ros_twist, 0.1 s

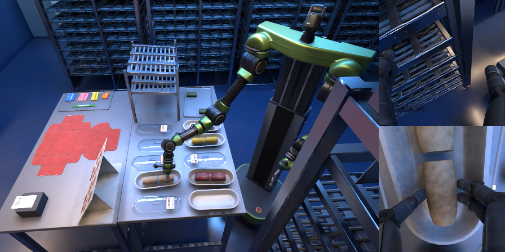R 702 -349 37, 10 -10 -99, -63 -77 1, 43, tips 0 -31 145, 12 29 147, -12 29 147. L 380 249 204, 73 46 -51, 32 -88 -35, 126, tips 0 75 145, 12 -74 147, -12 -74 147. Base. Camera 1217 318 1289, -53 -49 -69, -68 74 0

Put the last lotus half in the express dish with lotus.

right_twist: {linear: {x: 0.000, y: 0.000, z: 0.000}, angular: {x: 0.00, y: 0.00, z: 0.00}}
right_gripper: {position: 0.047}
right_thumb: {thumb_x: 0.000, thumb_y: -0.016, thumb_z: 0.001}
right_index: {index_x: 0.000, index_y: 0.017, index_z: 0.001}
right_middle: {middle_x: 0.000, middle_y: 0.018, middle_z: 0.000}
left_twist: {linear: {x: 0.000, y: 0.000, z: 0.000}, angular: {x: 0.00, y: 0.00, z: 0.00}}
left_gripper: {position: 0.126}
left_thumb: {thumb_x: 0.000, thumb_y: 0.000, thumb_z: 0.000}
left_index: {index_x: 0.000, index_y: 0.000, index_z: 0.000}
left_middle: {middle_x: 0.000, middle_y: 0.000, middle_z: 0.000}
cmd_vel: {linear: {x: 0.000, y: 0.000}, angular: {z: 0.00}}
